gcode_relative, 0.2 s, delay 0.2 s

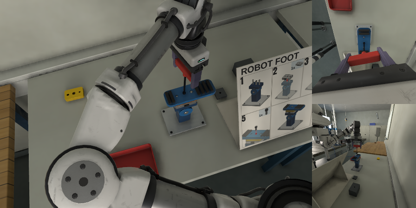R 630 -96 273, 0 0 -100, 100 -8 0, 75. Base. Camera 330 163 785, 45 -23 -86, -57 -82 -8

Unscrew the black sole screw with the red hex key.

G91 G1 X-0.6 Y-0.2 Z2.3 A0.0 B0.0 C-20.8 S65.6
